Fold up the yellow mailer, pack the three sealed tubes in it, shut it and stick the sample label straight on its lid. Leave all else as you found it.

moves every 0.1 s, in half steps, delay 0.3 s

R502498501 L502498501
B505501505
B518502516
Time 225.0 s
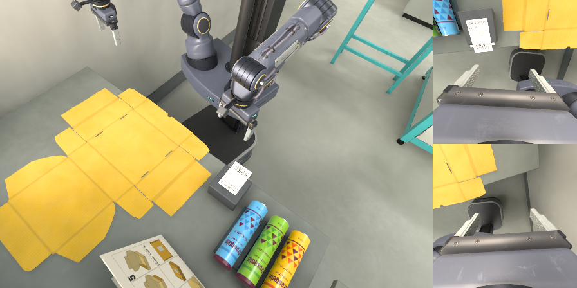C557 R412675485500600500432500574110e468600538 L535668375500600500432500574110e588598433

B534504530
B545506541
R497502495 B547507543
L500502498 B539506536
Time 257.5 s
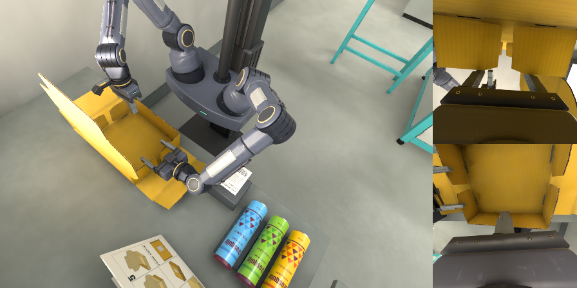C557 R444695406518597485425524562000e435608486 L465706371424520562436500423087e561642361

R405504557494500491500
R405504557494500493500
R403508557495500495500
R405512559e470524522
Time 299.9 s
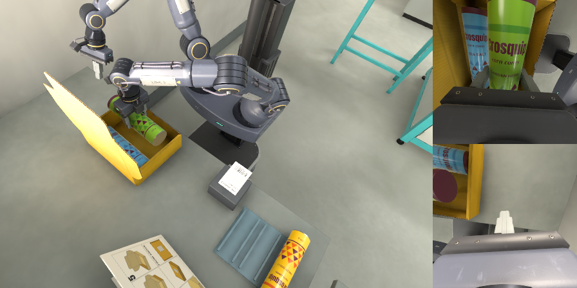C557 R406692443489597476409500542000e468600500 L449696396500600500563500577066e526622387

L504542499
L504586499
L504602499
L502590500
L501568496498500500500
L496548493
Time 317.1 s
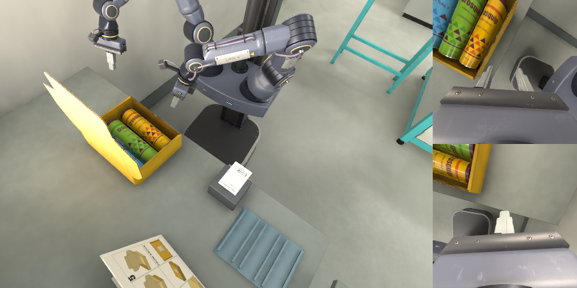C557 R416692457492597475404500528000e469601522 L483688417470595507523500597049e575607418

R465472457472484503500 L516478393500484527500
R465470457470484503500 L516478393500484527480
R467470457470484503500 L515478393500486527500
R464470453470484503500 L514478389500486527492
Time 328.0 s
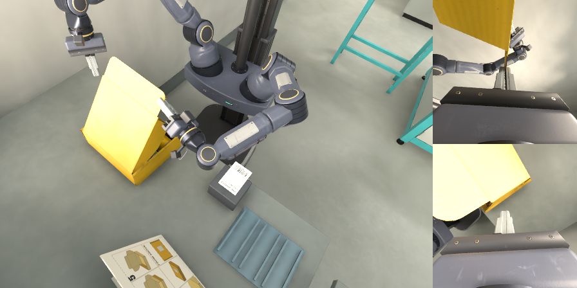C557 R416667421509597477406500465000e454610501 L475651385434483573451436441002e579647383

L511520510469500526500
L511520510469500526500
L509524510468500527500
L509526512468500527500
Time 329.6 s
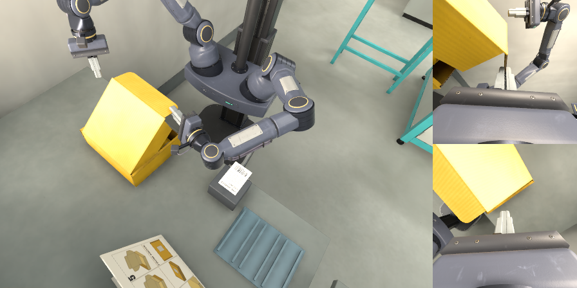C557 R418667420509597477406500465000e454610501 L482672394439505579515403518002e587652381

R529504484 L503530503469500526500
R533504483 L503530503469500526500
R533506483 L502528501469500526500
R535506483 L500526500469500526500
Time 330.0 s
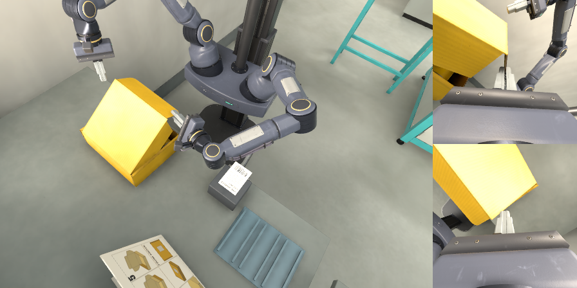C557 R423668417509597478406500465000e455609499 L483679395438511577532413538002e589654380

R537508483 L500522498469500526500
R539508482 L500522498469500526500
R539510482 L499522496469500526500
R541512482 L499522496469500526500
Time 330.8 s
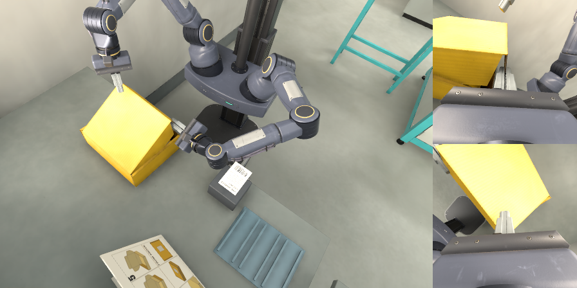C557 R438672409509597478406500465000e458608496 L482690393432520570556453568002e594659379

R530534505 L500528500473500523500
R525538510 L502528501478502520500
R517538512 L503528505485502514500
R514536513 L504526507490500509500
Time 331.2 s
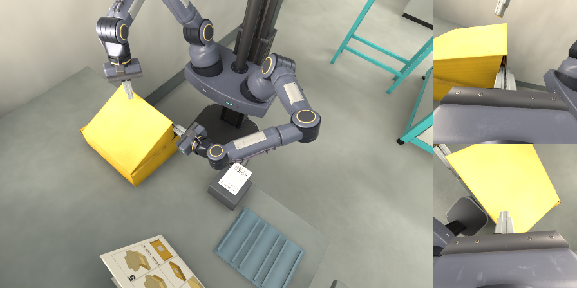C557 R446678407509597478406500465000e459608495 L481696392428523565562479576002e596664378

R509530512 L506520509499500502500
R507522511 L506514509504502499500
L506506507504502499500
R501502504
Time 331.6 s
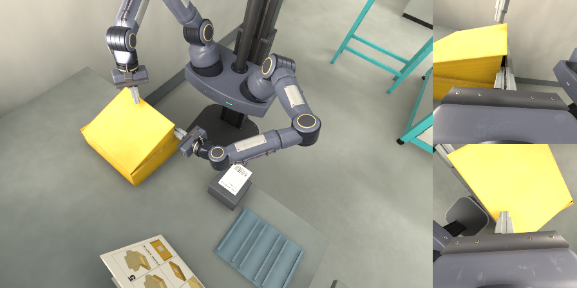C557 R449686409509597478406500465000e459607496 L482702393426523563563491577002e598668378

L503500503
hold
L500500502500500500510
L500500502500500500507
hold
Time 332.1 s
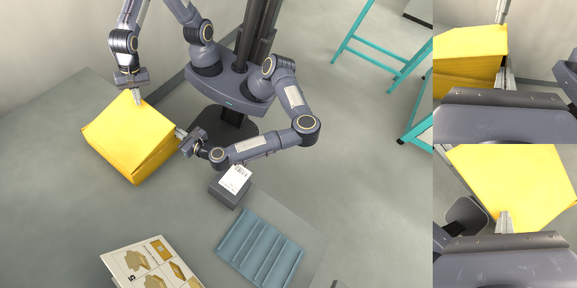C557 R450689410509597478406500465000e459607497 L483703394427523564563488577002e598669378

L500498502
L504496499
L514492490
L526488479
L532486473502500500500
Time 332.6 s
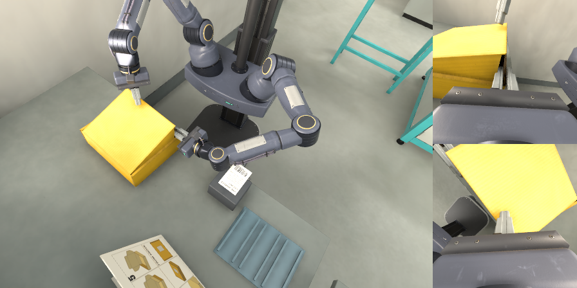C557 R450688410509597478406500465000e459607497 L483703394427523564563488577008e598670378

R502502501 L532484478
R507520504 L523474492
R512540505 L518458506
R510550508 L521434517498500499500
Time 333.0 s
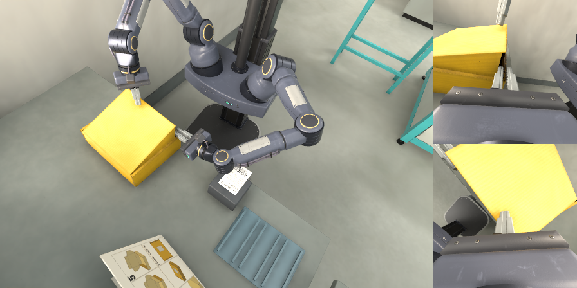C557 R450688410509597478406500465000e459607497 L487702390427523564563488577008e601668378

R510552508 L532418521492498500503
R506548509 L545434514481492499500
R506542507 L554466503472486497504
R503536503 L559486496466484496500
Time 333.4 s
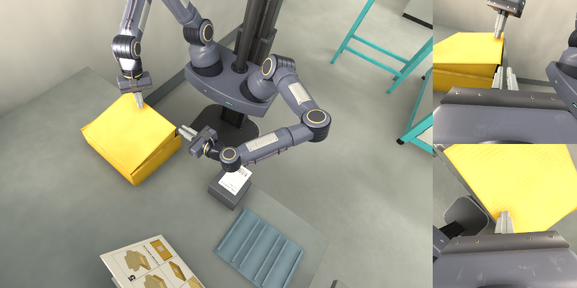C557 R451695411509597478406500465000e458608495 L492693390427523564563488577008e606662380

R503526503 L558498494464484495500
R500514502 L556504494466484496500
R499500502 L556506492466484496500
R492464500 L555506490466484496500
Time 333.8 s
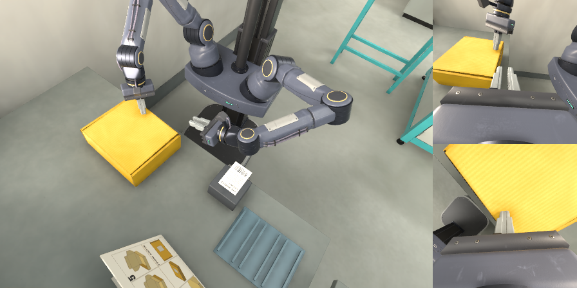C557 R452705412509597478406500465000e456610493 L502684391422535552556501583012e619647389

R480430495 L555506490466482494504
R454426489 L555508490466482494500
R430446485 L553510491466484496505
R415464480 L550510487466484496500
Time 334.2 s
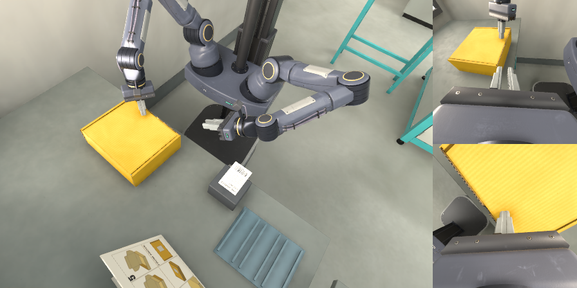C557 R452704412509597478406501465000e456610493 L514685389418548532546521586012e631636401

R408468478 L550510487464484495500
R408472478 L549510488466484494500
R412474479 L550512485466484494503
R446484489 L548514484466484496500
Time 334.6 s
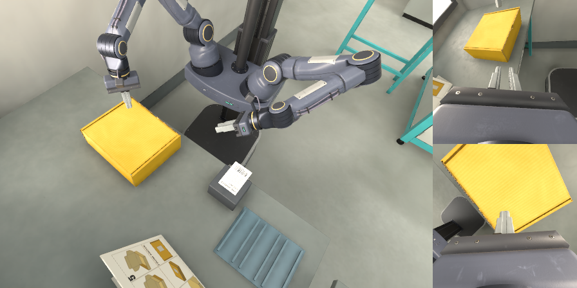C557 R439692408509597478406501465000e455611493 L525688386418556508536541584017e639627416

L546514484464484497500
R500498502 L543514483466482496500
L543514481466482496500
L539516482466484494500
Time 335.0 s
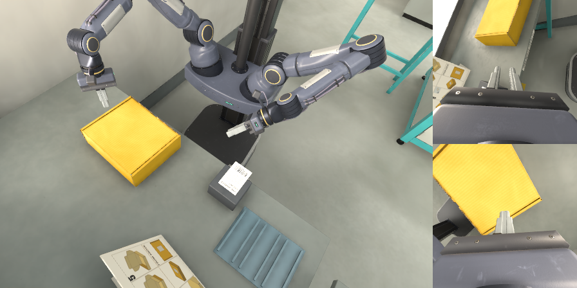C557 R422687404509597478406501465000e449617487 L535690383420558483528560575020e643623428

L539518482466484494504
L538520480466482496500
L536520479466482496505
L536518481464484495500
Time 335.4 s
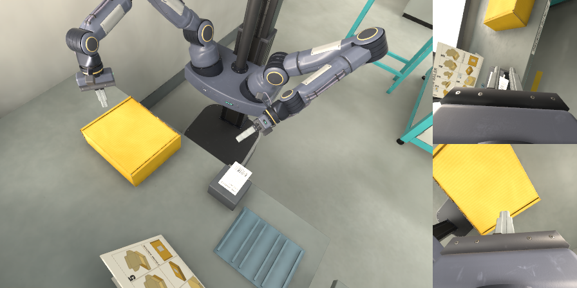C557 R422687404509597478406500465000e449617487 L544694379426553460522577560020e646621435

L536518481464484495500
L538520480466482496500
L534518481468482496500
L522510490481488497500
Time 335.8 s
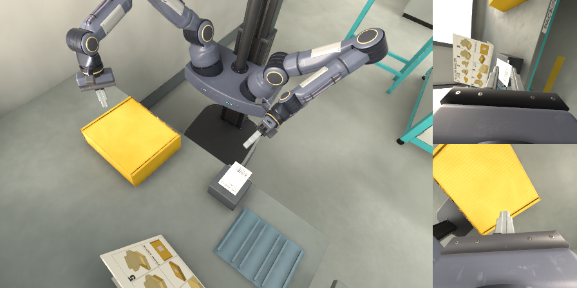C557 R422687404509597478406500465000e449617487 L552698374433543439519589541025e646623433

L508502498493496498500e510520489
Le506508499
hold
hold
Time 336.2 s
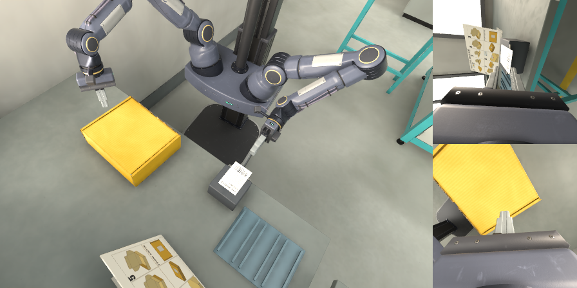C557 R422687404509597478406500465000e449617487 L558702370442530424518595524025e649632425

hold
hold
R499498502 L500498500
hold
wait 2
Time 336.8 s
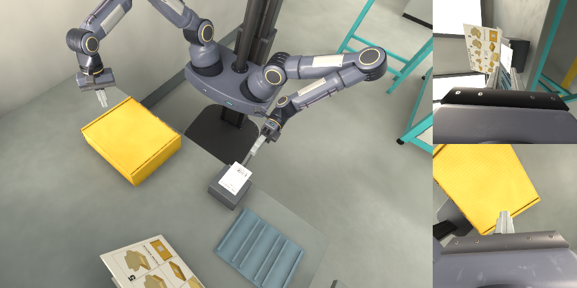C557 R422687404509597478406500465000e449617487 L558702370442530424518595523025e650632425

L487524483499500502500
L476548463
R502500500 L468548456
L472526462
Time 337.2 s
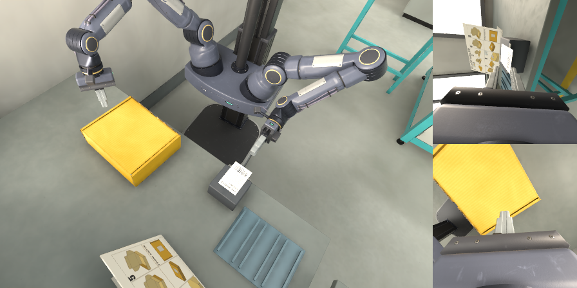C557 R422687404509597478406500465000e449617487 L558702370442530424518596523025e650632425

L473510468
L478504470500500498491e481510474
L487498483
L495494495500500500484
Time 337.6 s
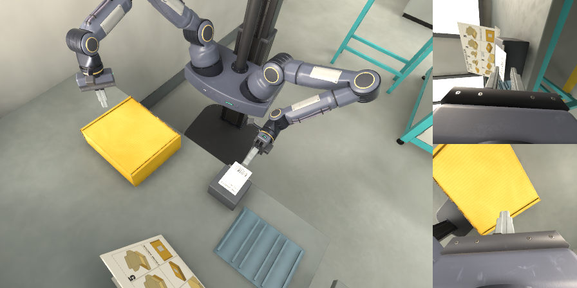C557 R422687404509597478406500465000e449617487 L552710361442529424517596523025e648645411

L500492502
L500492502500500500479
L500492502
L501498504
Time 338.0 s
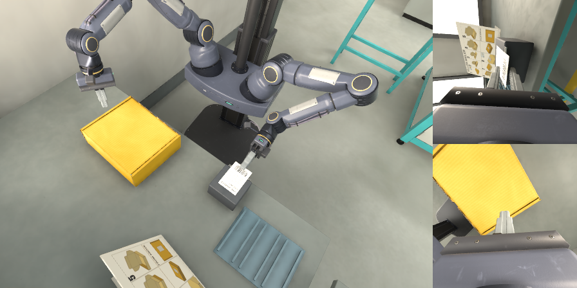C557 R422687404509597478406500465000e449617487 L549710357442529424518596523014e646646408

L501500504
hold
hold
L504484509
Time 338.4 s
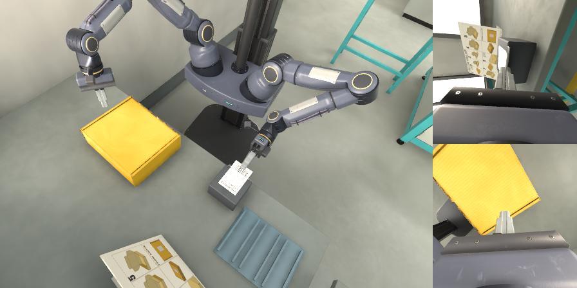C557 R422687404509597478406500465000e449617487 L549709357442528424517596522000e645645408

L510464516
L518442524500500500500e501432555
L518434531e497422569
L496426540e474414562
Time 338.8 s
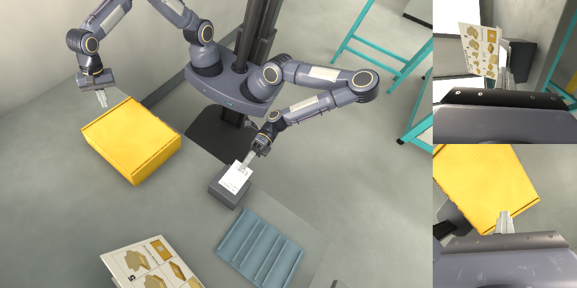C557 R422687404509597478406500465000e449617487 L550707358442529424517596523000e645643409

L463428549498502500500e450418539
L429448545497502503500e436452485
L407466540495502505500e430494435
L395482534495502503500e421522400
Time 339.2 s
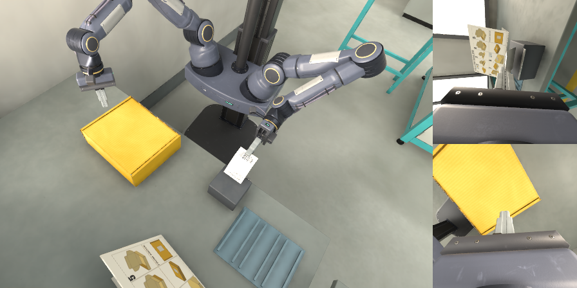C557 R422687404509597478406500465000e449617487 L550693365442529424517596523000e643626422

L391488534495502503500e406536389
R500498502 L387494533495502503500e390546391
L387496533495502503500e380550406
L387498533497502503500e374550424
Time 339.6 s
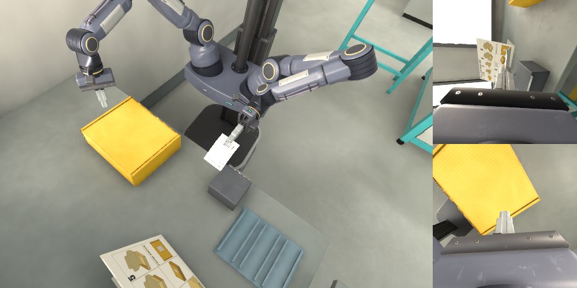C557 R422687404509597478406500465000e449617487 L531686373440525424515597520000e629622412

R502498501 L387498533497502503500e370546442
R502500500 L387498533497502503500e370544458
R502500500 L390500530495502503500e372524483
R503500497 L388500530495502503500e373512503
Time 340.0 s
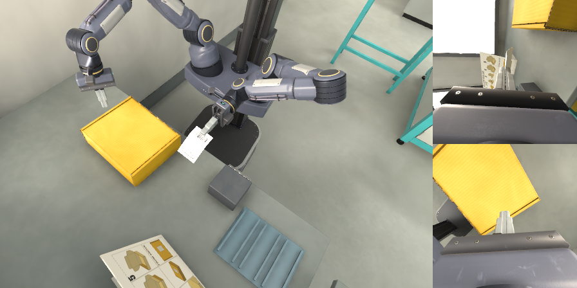C557 R422687404509597477406500465000e449617487 L507686379439521424513598517000e605632393

R505500495 L390500532495502503500e383516511
R508502490 L393502533497502503500e394528512
R511504485 L393504535497502503500e399534515
R515510476 L394508537497502503500e398524530
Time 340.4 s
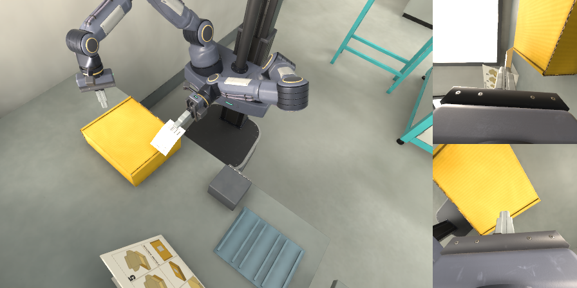C557 R422687403509597477406500465000e449617487 L483686385438517424511598513000e577638388

R519512462500502502500 L395510541497502503500e398512546
R532520438 L403516549499502502500
R539526424500502500500 L418522550
R530520447 L452516533
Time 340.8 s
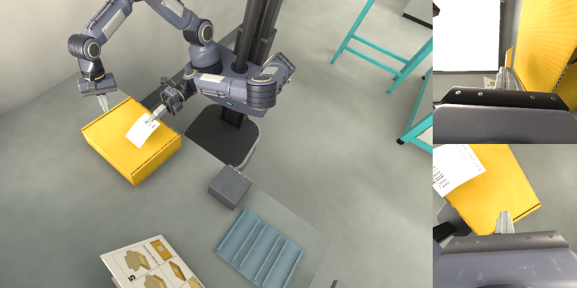C557 R424689399509597478406500465000e449619484 L460688392437514424510599511000e554643392

hold
hold
R502496501
hold
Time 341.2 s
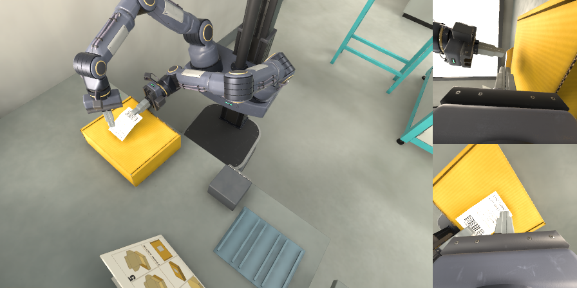C557 R430694387509597478406501466000e451624473 L446692400437514424509599510000e537647402

hold
hold
R504498499 L504498499
hold
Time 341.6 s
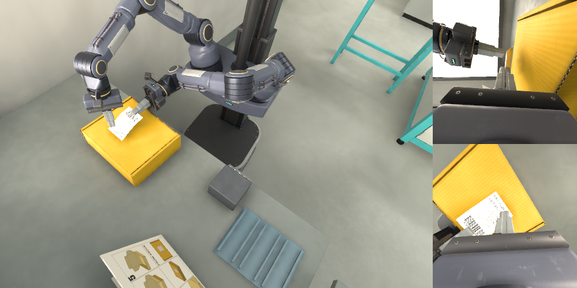C557 R430693387508597478406500466000e451624473 L446692400436514424509599510000e538647402

hold
hold
R513510493 L502512500
R521522484 L502526500502502500500e496522493
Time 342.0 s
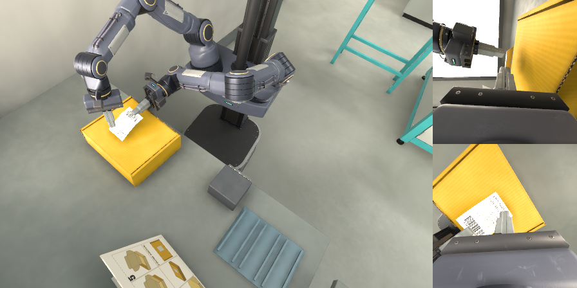C557 R430693387508597478406500466000e451624473 L446692400436514424509599510000e538647401

R524530480 L502536500e496526491
R520530483 L502534501501502498500e494522493
R516532490 L503534503501500498500
R508528498 L505528503503500497500
R502526501 L505518503
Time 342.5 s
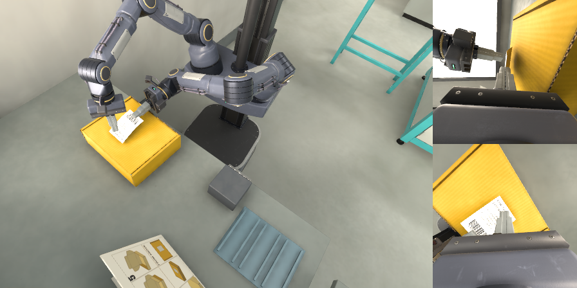C557 R433697384508597478406500466000e451626471 L446696399436515425510599511000e537650400

R500520502
R502518501
R502516501 L502498501500500502510
R502510500 L502498501500500502506
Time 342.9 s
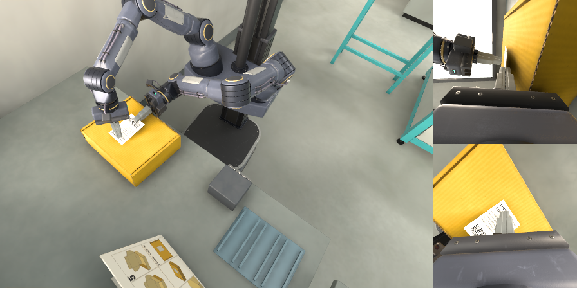C557 R434704382508597478406500466000e451627469 L446702400436517425512598513000e536653400

L502498501500500500508
hold
hold
hold
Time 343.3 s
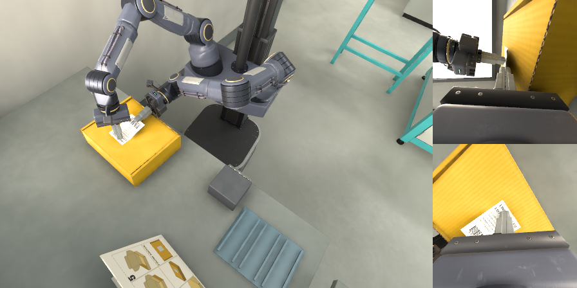C557 R434706382508597478406500466000e451628468 L446703400436517425511599513000e536653400

L502498501500500500507
hold
hold
hold
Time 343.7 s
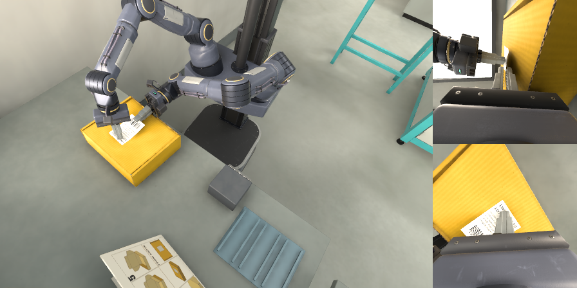C557 R434706382508597478406500466000e451628468 L447703400436517425511598513006e536653400

L516494516
R502504501 L534490529500500500505
R502498501 L553482524e520484491
R505492505 L569476503500500500506e538478480
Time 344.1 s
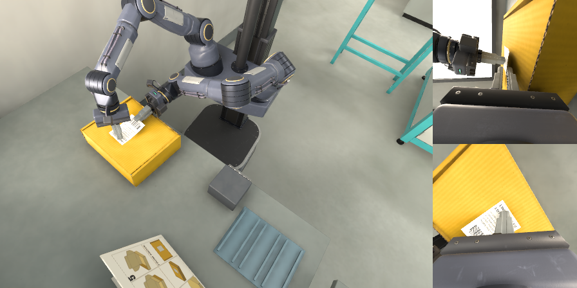C557 R434706382508597478406500466000e451628468 L447702400436517425511598513008e536653400

R508480508 L585466487e563464470
R514474515 L590462480e571458472
R529492532 L565474482e553472483
R538512544 L534486489
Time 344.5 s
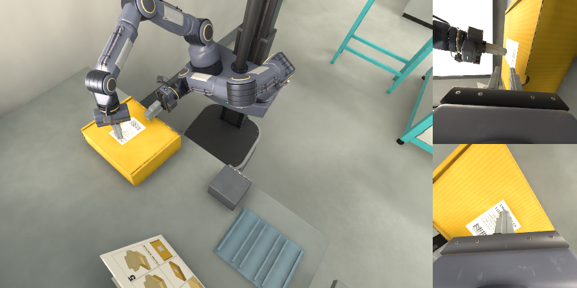C557 R435706383509597478406501466000e451628468 L459699403435518426512598513019e540649398

R529522534
R512518514
R502512501 L502500500
R503504503500500500500
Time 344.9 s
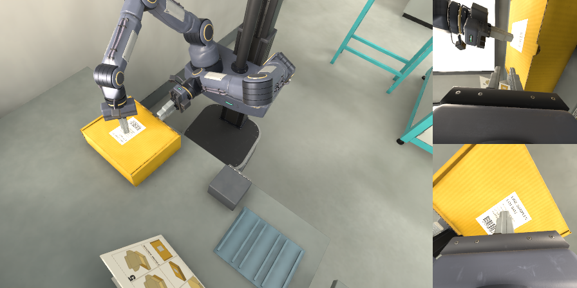C557 R440705389508597478406500466000e452622474 L470694400435517426512598513019e551643394

R515486519
R530472536
R534482537
R526510529
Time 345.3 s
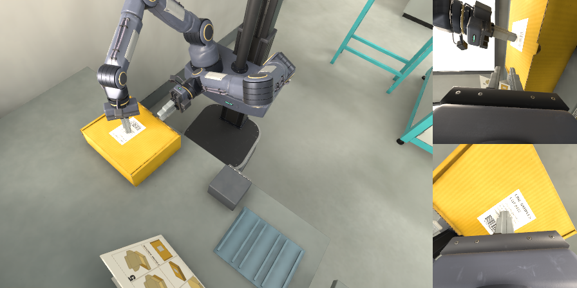C557 R441707390508597477406500466000e452621475 L470694400435517426512598513019e552643394

R514524515
R506522507
R503512503
R502508501
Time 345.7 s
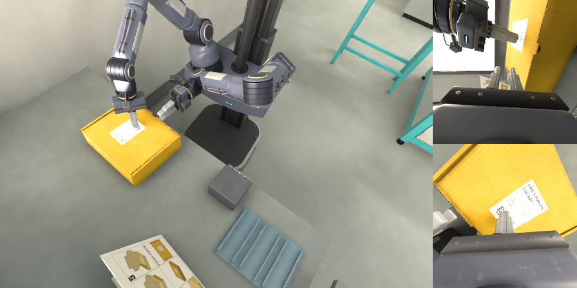C557 R447706397508597477406500466000e454616481 L470694400436517426512598513019e552643394

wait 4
L500498502
hold
hold
L500500502
hold
R501502504500500500511 L504498501498500500511
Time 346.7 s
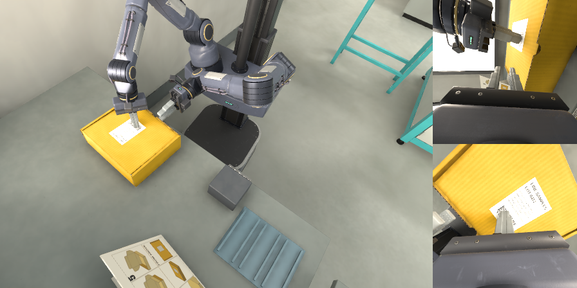C557 R447707397508597477406500466000e454617480 L470694400436517426512598513019e551643394

R494476518 L516490496
R486444534500500500534 L531482492500500500530
R475426549 L553470489e553472489
R466432560500500500540 L568464483500500500532e571466488
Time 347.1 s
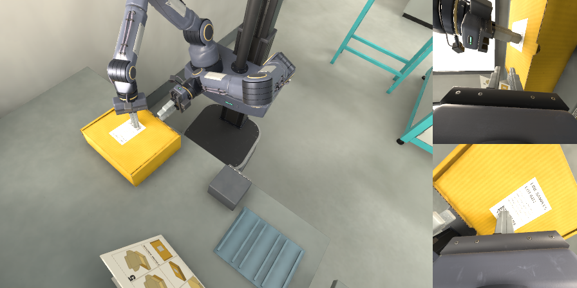C557 R447707397508597477406500466000e454617481 L470694400435517425511599512019e551643394

R458440564 L573462480e581460494
R458444564502500500534 L571462480500500502527e585456501
R457444566 L573462480e591454508
R462448561500500500500 L569464481500498500500e588458513
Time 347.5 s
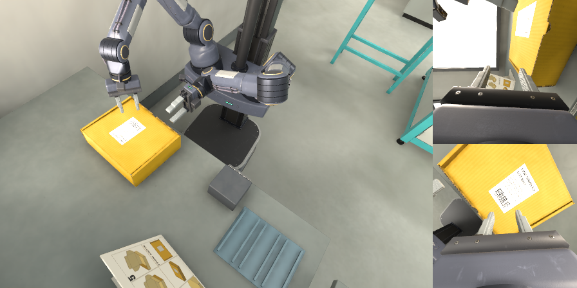C557 R441693408508597477406500466053e456611491 L482688397435517426512599513069e561637393

R475466539 L545476489
hold
hold
hold
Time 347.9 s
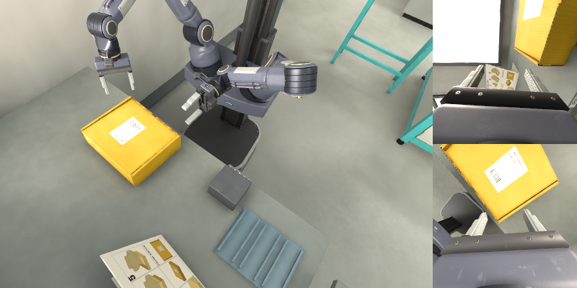C557 R432682421508597477406500466080e458607503 L496681393436517425511599513090e580627394

hold
hold
hold
hold
